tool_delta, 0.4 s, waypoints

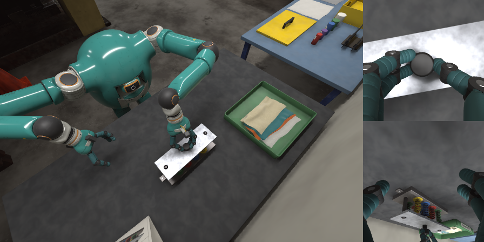R -335 634 247, 37 93 3, -9 0 100, 91, tips 0 -55 146, 12 54 147, -12 54 147. L -17 646 266, 21 91 -36, -88 2 -47, 21, tips 0 19 145, 12 -18 146, -12 -20 147. Base. Camera 777, -5 86 52, 100 5 0

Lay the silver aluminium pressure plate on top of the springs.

R500500500500500500501t500500500i500500500m500500500 L499500501500500500485t500471485i500522490m500524490 B500500500
